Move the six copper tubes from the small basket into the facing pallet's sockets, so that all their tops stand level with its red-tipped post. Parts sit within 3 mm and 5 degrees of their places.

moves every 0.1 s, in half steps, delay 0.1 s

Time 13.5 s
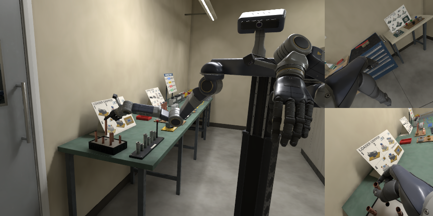C512 R412588595418557510512500599003t515533624i516559625m507544566r490541558l479540553e527576561 L569536366488599495535509593096t515512623i521394624m504394625r487393622l472396602e656519377

R571438474m500501498r500501498e534522500
R586458470e544534492
R594478467m500501499r499501499l500501499e555542483
R598494463e563546473
R598510463e570546461
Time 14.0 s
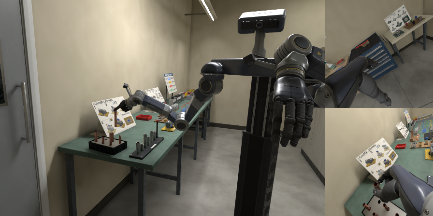C512 R432573587418556510512500599004t515533624i516559625m507545563r490542556l478541552e538584560 L569536365488599495535509593096t515512623i521394624m504394625r487393622l472396602e656519377

R596520465e575550440
R594530465e580550416
R594538465e587542398
R590544466e593530393
R584548468
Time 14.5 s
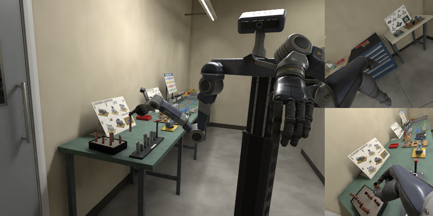C512 R458578577418556510512500599004t515533624i516559625m507545563r490542556l478542551e560597541 L569536365488599495535509593096t515512623i521394624m504394625r487393622l472396602e656519377

R571548476500502500500
R553546483
R532540492
R516530497
R508518500
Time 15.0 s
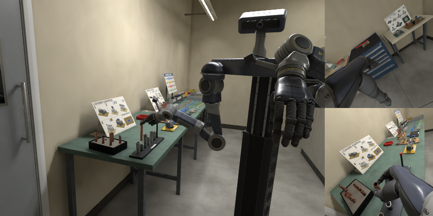C512 R474591571418556510513500599004t515533624i516559625m507545563r490542556l478542551e580597518 L569536365488599495535509593096t515512623i521394624m504394625r487393622l472396602e656519377

R504506502
hold
hold
hold
hold
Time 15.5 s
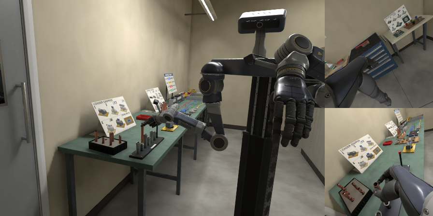C512 R475593571418556510513500599004t515533624i516559625m507545563r490542556l478542551e582596516 L569536365488599495535509593096t515512623i521394624m504394625r487393622l472396602e656519377

R498500502
hold
hold
R502500504
hold
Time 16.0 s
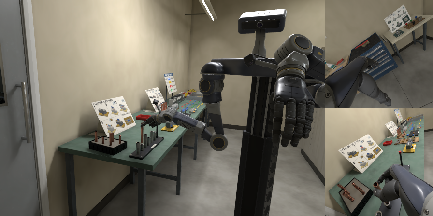C512 R475593571418556510513500599004t515533624i516559625m507545563r490542556l478542551e582597516 L569536365488599495535509593096t515512623i521394624m504394625r487393622l472396602e656519377

R502500502
R500502500
R498504500
R498506502
R500506502
